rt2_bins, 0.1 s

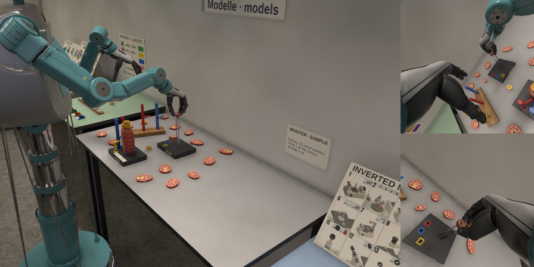R 594 -70 200, 3 2 -100, 96 27 3, 19, tips 16 28 125, 20 63 125, 4 62 125. L 401 84 337, 0 0 -100, -100 0 0, 96, tips 15 12 123, 21 -106 124, 4 -106 125. Base. Camera 205 -1490 750, 30 86 -41, 94 -33 0

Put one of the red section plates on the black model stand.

0 128 128 127 128 128 128 244 128 128 128 128 128 128 128 128 128 128 128 128 128 128 128 0 128 128 128 128 128 128 128 128 128 128 128 128
